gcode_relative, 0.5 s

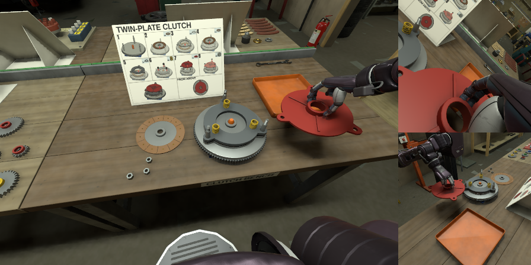R 384 -440 1017, 0 0 -100, 100 1 0, 47, tips 12 9 104, 20 70 105, 5 69 105, -8 36 47, -18 35 43. Base. Head -13 52. Camera 124 -21 1338, 60 -14 -79, -23 -97 0

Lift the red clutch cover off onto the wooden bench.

G91 G1 X-12.2 Y-37.4 Z-62.3 A0.0 B0.2 C-5.1 S33.0
